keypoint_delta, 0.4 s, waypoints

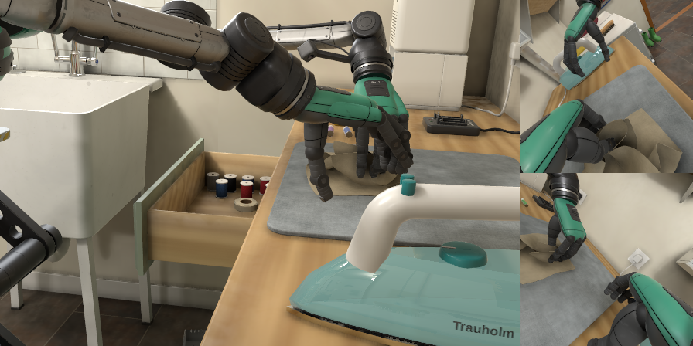R 124 211 659, 31 94 12, 88 -34 34, 73, tips 15 3 125, 21 91 126, 4 91 125, -12 91 122, -27 92 108. L 169 256 839, 1 100 -5, -1 5 100, 0, tips 15 -42 124, 22 -54 126, 2 -50 127, -12 -47 122, -28 -49 109. Camera 471, 1 31 95, 100 -3 0

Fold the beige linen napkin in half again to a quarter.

R500500500496501498504498501t500500500i500500500m500500500r500500500l500501500 L497467501495495538501502539t502475491i497517493m503509495r500499500l500499500
